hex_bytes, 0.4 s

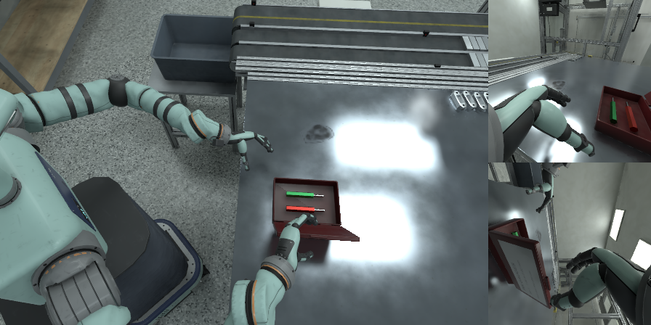R 138 624 133, 72 67 19, 6 -34 94, 54, tips 13 6 105, 18 72 106, 3 73 105. L 40 753 395, 51 64 -57, -75 0 -66, 79, tips 13 7 104, 18 -85 106, 3 -85 105. Camera 824, 0 89 45, 100 0 0

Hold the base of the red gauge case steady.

7E57F086C8008008007318008448008007D28008007C28008537E799D8008008001E37FE7C77FE8008267FD800831801
